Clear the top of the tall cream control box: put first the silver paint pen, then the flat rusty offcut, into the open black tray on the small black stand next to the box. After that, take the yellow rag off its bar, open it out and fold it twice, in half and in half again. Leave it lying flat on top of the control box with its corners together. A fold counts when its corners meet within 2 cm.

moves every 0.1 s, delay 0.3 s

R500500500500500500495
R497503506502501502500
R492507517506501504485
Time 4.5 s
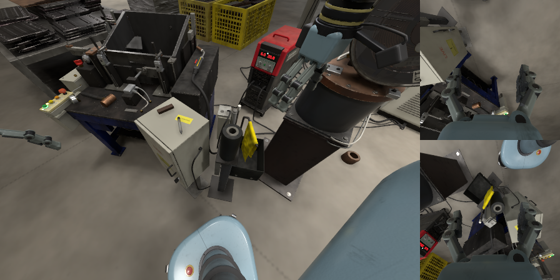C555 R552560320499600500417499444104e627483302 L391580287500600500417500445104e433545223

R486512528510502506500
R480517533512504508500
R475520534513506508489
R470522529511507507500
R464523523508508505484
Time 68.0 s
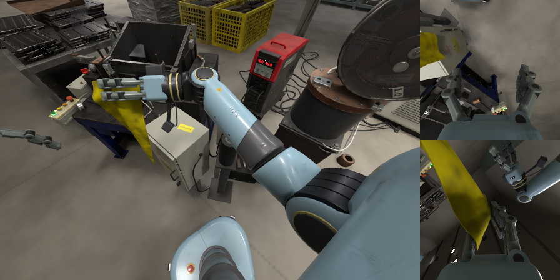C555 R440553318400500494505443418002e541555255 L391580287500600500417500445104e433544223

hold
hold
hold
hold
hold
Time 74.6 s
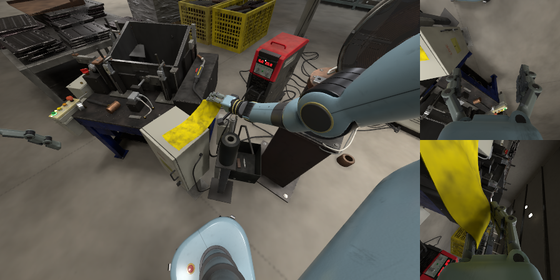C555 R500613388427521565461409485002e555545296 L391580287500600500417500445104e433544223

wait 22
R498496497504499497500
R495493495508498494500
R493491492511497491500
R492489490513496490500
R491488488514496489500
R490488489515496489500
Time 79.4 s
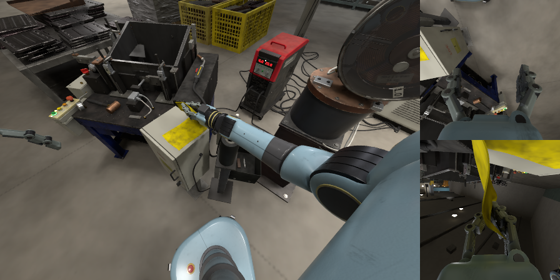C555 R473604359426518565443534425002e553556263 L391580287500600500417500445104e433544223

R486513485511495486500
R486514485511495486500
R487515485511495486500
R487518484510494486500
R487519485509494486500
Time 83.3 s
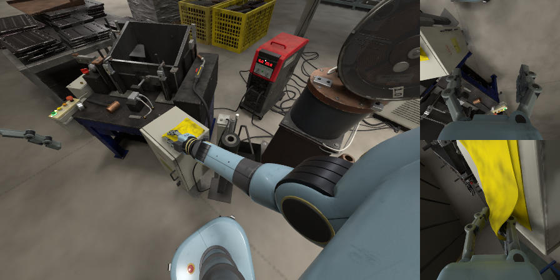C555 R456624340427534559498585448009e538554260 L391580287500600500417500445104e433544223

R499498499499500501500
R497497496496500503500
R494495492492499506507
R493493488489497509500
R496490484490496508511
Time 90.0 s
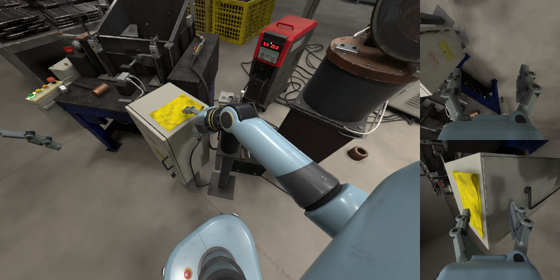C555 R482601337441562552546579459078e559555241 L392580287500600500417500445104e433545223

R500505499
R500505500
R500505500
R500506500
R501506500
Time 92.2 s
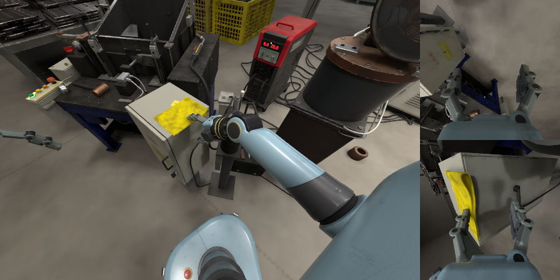C555 R488604332441561552546579459079e565554237 L392580287500600500417500445104e433545223

hold
hold
hold
hold
hold
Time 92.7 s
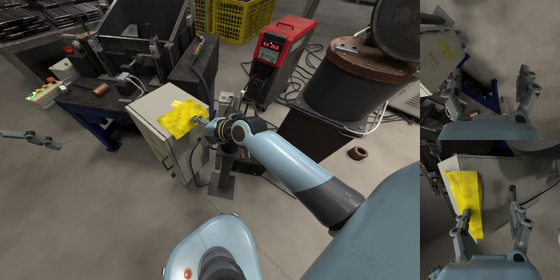C555 R490604331441562552546579459078e566554236 L392580287500600500417500445104e433545223

hold
hold
hold
hold
hold
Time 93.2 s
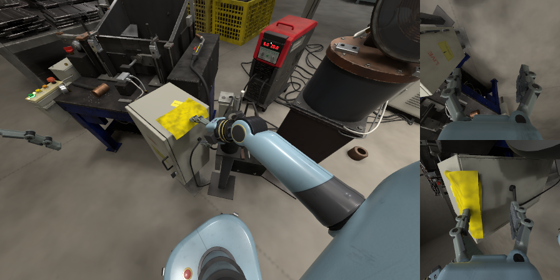C555 R490604331441562552546579459078e566554236 L392580287500600500417500445104e433545223

R499496500503501503491
R497492502506501506477
R495488502508501509500
R494486503510501511476
R494487504511501512500
R495489504510501511494
R497492504508501508500
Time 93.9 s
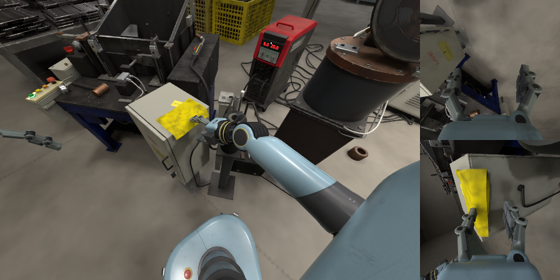C555 R487600332435547559535588468046e567553233 L392580287500600500417500445104e433545223

R498495503505501505500
R499498502
R499499501501500501500
hold
R500500499500500500460
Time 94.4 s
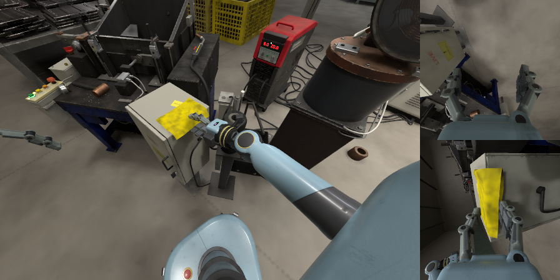C555 R486596334431531565523595479040e567553233 L392580287500600500417500445104e433545223

hold
hold
hold
hold
hold
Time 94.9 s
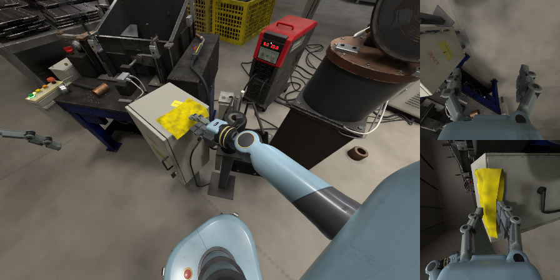C555 R486596333431531566523595479016e567553233 L392580287500600500417500445104e433545223

hold
hold
hold
hold
R500500500500500500517
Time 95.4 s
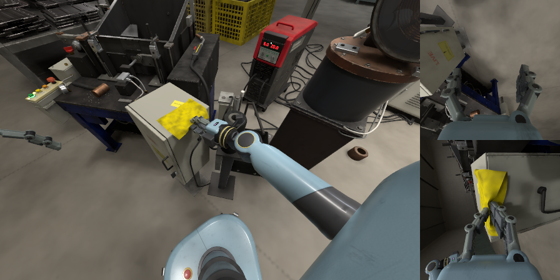C555 R486596333431531566523595479003e567553233 L392580287500600500417500445104e433545223

hold
hold
hold
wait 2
R501500500500500500510
R502501499499500499500
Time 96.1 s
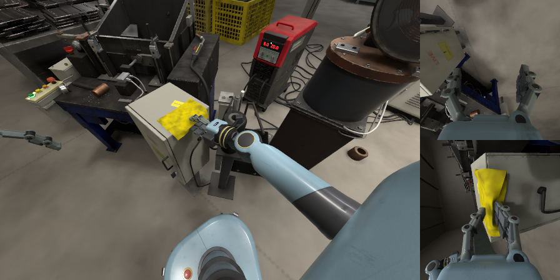C555 R486596333431531566523595479020e567553233 L392580287500600500417500445104e433545223

R503502498498500499523
R503503497498500498500
R503504497498500498522
R502504498498500498500
R500504500499500499509
R496503504
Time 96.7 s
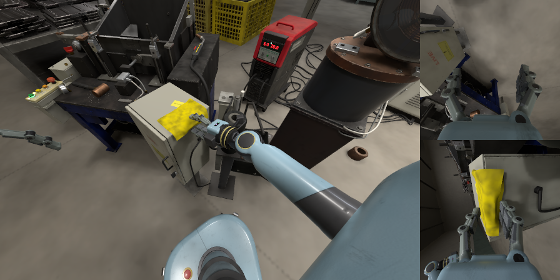C555 R487598333432535564525594476052e568553233 L392580287500600500417500445104e433545223

R493503507501500501500
R492501508
R494499506501500501500
hold
hold
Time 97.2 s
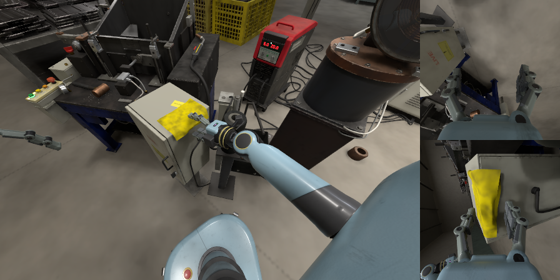C555 R485600334432535564525594476060e565554235 L392580287500600500417500445104e433545223

hold
R500500499498499499504
R501502497495499495500
R503503497494499493508
R504502497493499492500
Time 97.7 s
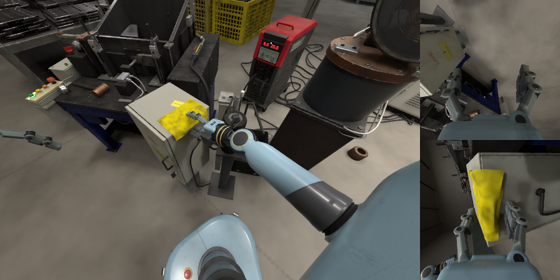C555 R484599335432534564525594476060e565554236 L392580287500600500417500445104e433545223

R504502497493499492504
R504502497493499492500
R504502497493499492505
R504502497493499492500
R503503497494499494500
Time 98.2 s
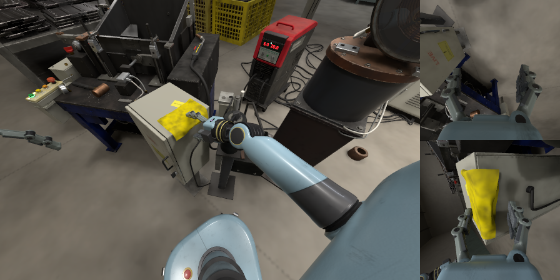C555 R486601334436550558538586466073e565554236 L392580287500600500417500445104e433545223

R501504498
R500505500
R500506500
R500506500
R500505500
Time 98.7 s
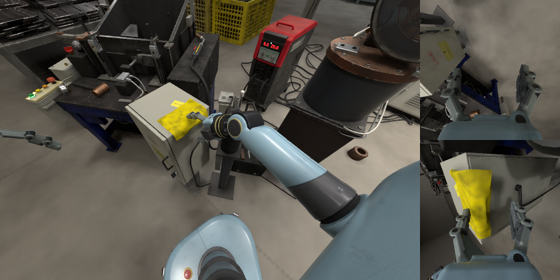C555 R487603333441562552546579459078e564555238 L392580287500600500417500445104e433545223

R501500499
hold
hold
R500500499
hold
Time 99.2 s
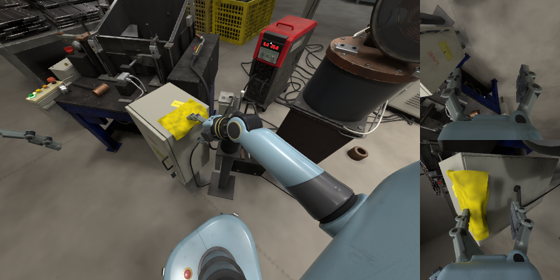C555 R487604333440561552546579460079e564555238 L392580287500600500417500445104e433545223

hold
R499501501
R497501503
R495500504
R495500504
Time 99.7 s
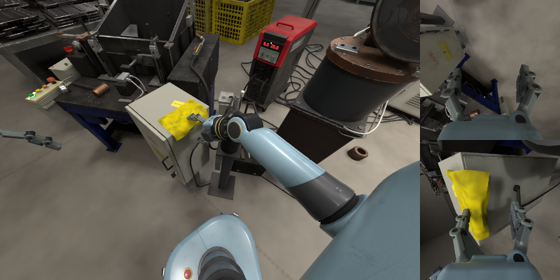C555 R487604333440561552546579459079e564555238 L392580287500600500417500445104e433545223

hold
R499501501
hold
hold
hold
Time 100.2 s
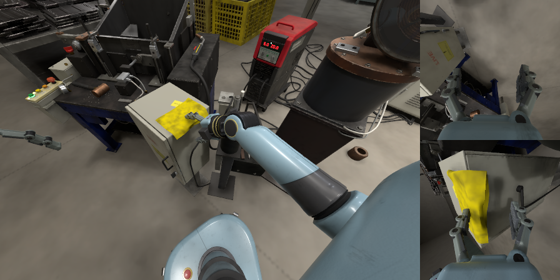C555 R485604334440561552546579460079e562555239 L392580287500600500417500445104e433545223

hold
R499501501
R497502503
R495502505
R493501506
R493501506
R494501505
R496501503
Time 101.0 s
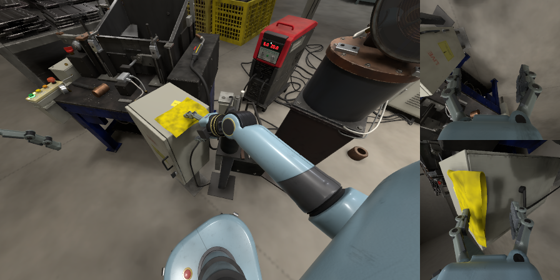C555 R483604336440561552546579460079e560555241 L392580287500600500417500445104e433545223

R497501502
hold
hold
hold
R501497500
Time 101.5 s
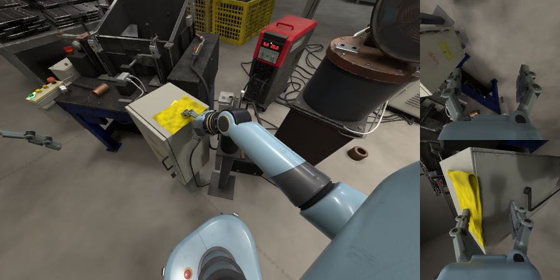C555 R481604338440561552546579460079e558556243 L392580287500600500417500445104e433545223

R502494499499501499500
R506493495
R509495491
R509500493
R506505496
R502507498
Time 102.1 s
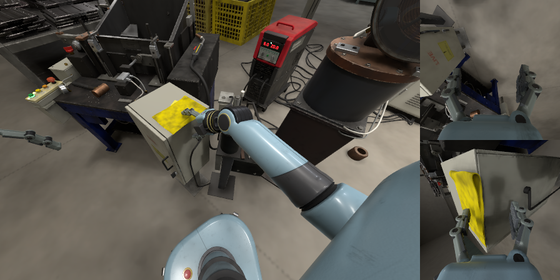C555 R483602336441562552546578459078e560555240 L392580287500600500417500445104e433545223

R500506499
R500504499
R502503499
R504503497
R506503494
